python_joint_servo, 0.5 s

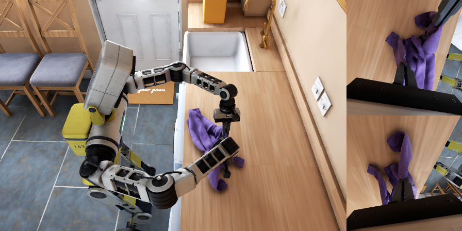R joints 112 26 -115 75 -49 74 -70, 509 -88 1030, -10 30 -95, -95 -33 0, 4. L joints 92 20 -82 64 102 -84 -42, 561 54 1029, 2 -34 -94, -100 -8 0, 5. Torso joints 416. Base. Camera 387 -644 1998, -6 64 -77, 100 4 -4
right.servo_j([1.948, 0.447, -2.005, 1.310, -0.864, 1.288, -1.214])
right.gripper.move(0.004)
left.servo_j([1.610, 0.355, -1.437, 1.118, 1.772, -1.460, -0.726])
left.gripper.move(0.005)
torso.move(0.416)
base.move(0.000, 0.000, 0.000)

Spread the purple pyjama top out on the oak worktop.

right.servo_j([2.094, 0.503, -1.931, 1.300, -0.784, 1.427, -1.088])
right.gripper.move(0.005)
left.servo_j([1.709, 0.428, -1.300, 1.193, 1.878, -1.575, -0.673])
torso.move(0.419)
